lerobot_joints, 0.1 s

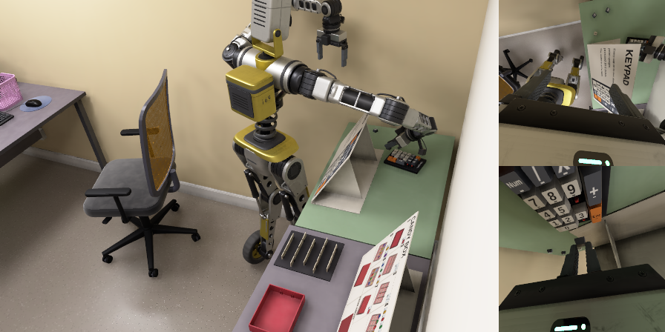R joints 60 77 -97 79 -39 66 -120, 342 -371 65, -6 71 -70, -100 -8 0, 15. L joints 125 -9 -82 86 125 -94 99, 260 -131 422, 0 0 -100, 0 -100 0, 110. Torso joints 477. Base. Camera -1010 -1199 1197, 47 64 -61, 74 -66 -12
{"right_j1.pos": 59.8, "right_j2.pos": 77.1, "right_j3.pos": -97.1, "right_j4.pos": 79.1, "right_j5.pos": -38.9, "right_j6.pos": 66.2, "right_j7.pos": -119.8, "right_grip.pos": 13, "left_j1.pos": 125.3, "left_j2.pos": -9.1, "left_j3.pos": -82.1, "left_j4.pos": 85.7, "left_j5.pos": 124.6, "left_j6.pos": -93.7, "left_j7.pos": 98.6, "left_grip.pos": 100, "t1.pos": 477.0, "forward.pos": 0.0, "left.pos": 0.0, "turn_left.pos": 0.0}

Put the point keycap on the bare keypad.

{"right_j1.pos": 58.6, "right_j2.pos": 76.3, "right_j3.pos": -96.7, "right_j4.pos": 73.3, "right_j5.pos": -38.9, "right_j6.pos": 71.7, "right_j7.pos": -125.8, "right_grip.pos": 11, "left_j1.pos": 125.3, "left_j2.pos": -9.1, "left_j3.pos": -82.1, "left_j4.pos": 85.7, "left_j5.pos": 124.6, "left_j6.pos": -93.7, "left_j7.pos": 98.5, "left_grip.pos": 100, "t1.pos": 477.0, "forward.pos": 0.1, "left.pos": 0.0, "turn_left.pos": 0.0}
